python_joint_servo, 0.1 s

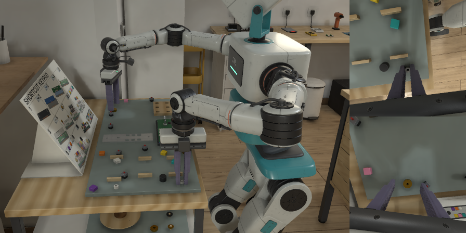R joints 96 31 -100 59 -83 87 -137, 600 -265 45, 0 -1 -100, 26 97 0, 66. L joints 106 69 -110 126 -89 82 -34, 357 288 24, 0 0 -100, -100 0 0, 13. Torso joints 328. Base. Camera 460 1183 653, -8 -90 -42, -100 8 1
right.servo_j([1.671, 0.543, -1.739, 1.035, -1.443, 1.516, -2.397])
right.gripper.move(0.066)
left.servo_j([1.852, 1.208, -1.926, 2.207, -1.546, 1.438, -0.591])
left.gripper.move(0.013)
torso.move(0.328)
base.move(0.000, 0.000, 0.000)

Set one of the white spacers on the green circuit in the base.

right.servo_j([1.671, 0.543, -1.739, 1.034, -1.443, 1.516, -2.397])
left.servo_j([1.852, 1.209, -1.926, 2.207, -1.546, 1.439, -0.592])
left.gripper.move(0.009)
